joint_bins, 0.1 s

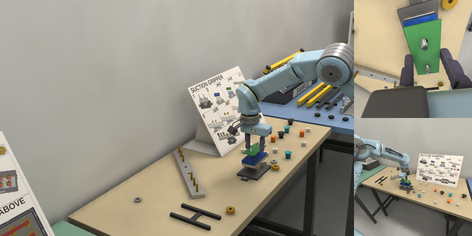R joints -21 43 -28 84 4 69 59, 641 47 99, 0 1 -100, -100 1 0, 43. Torso joints 498. Base. Camera 28 1300 715, 56 -76 -34, -81 -58 -5

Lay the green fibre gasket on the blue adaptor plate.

128 128 128 128 128 128 128 117 128 128 128 128
